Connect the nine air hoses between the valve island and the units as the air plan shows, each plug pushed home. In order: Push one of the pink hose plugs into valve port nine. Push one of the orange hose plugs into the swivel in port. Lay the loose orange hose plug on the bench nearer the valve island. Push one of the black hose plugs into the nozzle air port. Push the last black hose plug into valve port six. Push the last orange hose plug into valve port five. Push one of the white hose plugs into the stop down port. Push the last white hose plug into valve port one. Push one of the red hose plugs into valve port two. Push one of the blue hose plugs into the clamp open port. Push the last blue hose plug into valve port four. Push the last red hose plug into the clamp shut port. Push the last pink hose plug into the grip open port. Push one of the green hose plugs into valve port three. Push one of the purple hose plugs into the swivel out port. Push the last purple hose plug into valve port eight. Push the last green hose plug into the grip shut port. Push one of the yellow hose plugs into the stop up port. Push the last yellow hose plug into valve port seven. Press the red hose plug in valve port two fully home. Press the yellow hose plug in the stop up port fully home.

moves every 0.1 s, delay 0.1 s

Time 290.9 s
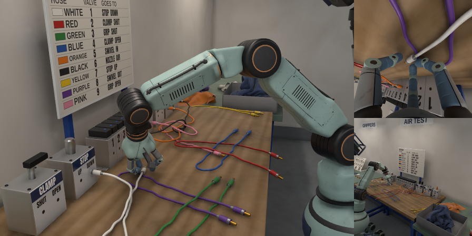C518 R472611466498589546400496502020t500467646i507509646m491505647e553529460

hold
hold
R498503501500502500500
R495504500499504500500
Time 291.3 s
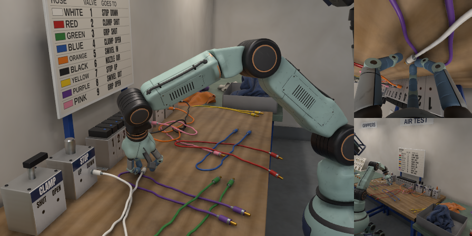C518 R472611466498589546400496503020t500467646i507507645m491505647e553530460

R494505500499506499500
R494504500499506499500
R495504500499503500500
R498503500
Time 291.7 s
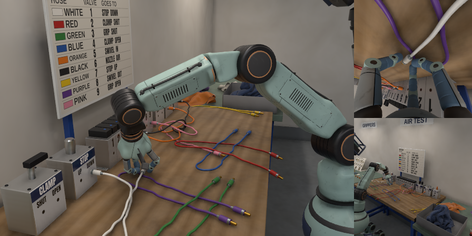C518 R470612466502590544401497510016t500467646i504501643m491505647e550533459

R499502500
hold
R499500500
R499492500
R499483500
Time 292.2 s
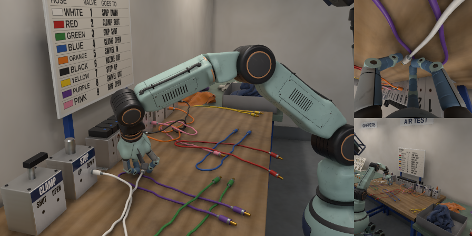C518 R470612466501590544401497510017t500467646i505502644m491505647e550533459

R499480500
R499484501
R499491501
hold
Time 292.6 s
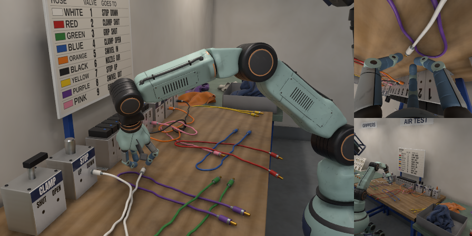C518 R469605466501590544401496510020t500467646i510505647m491505647e551532460

Rt500499500
hold
hold
R500505499500501500500
R499510498
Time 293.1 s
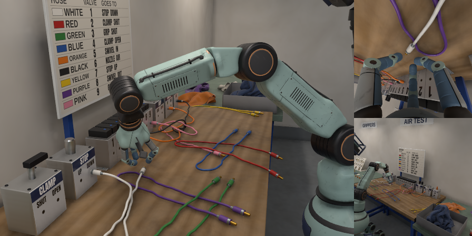C518 R469605466502590544401496511021t500466646i510505647m491505647e551532460

R499512498501501500500
R500511499
hold
R500502500
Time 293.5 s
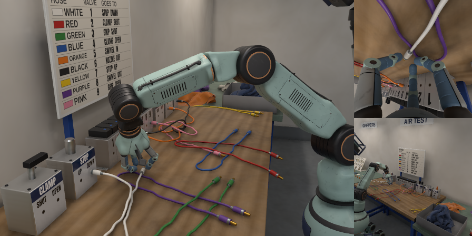C518 R469609466502589545401496512021t500466646i510505647m491505647e550534459

hold
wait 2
R500500500501501500500
R500501499502501499500
R500505499502501499500
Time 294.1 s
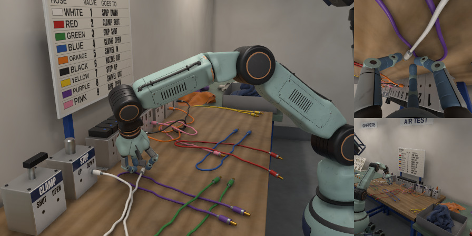C518 R469609465502589546401496513021t500466646i510505647m491505647e549534458

R500509500
R500508501
R501506501
hold
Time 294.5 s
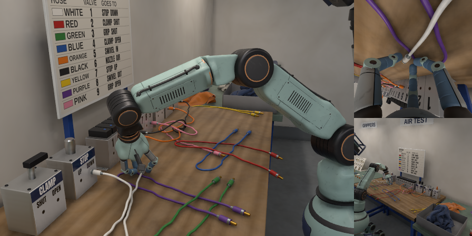C518 R469612465503588547401496513019t500466646i507505645m491505647e548535458

hold
hold
hold
R500498502
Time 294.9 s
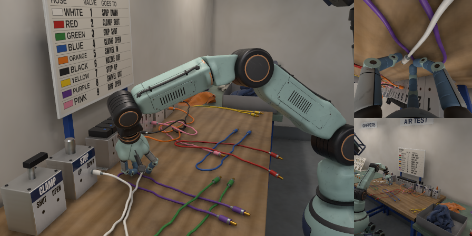C518 R469612465503588547401496513019t500466646i506505644m491505647e548535458

R501495502
R504496501
R507498499
R508500499
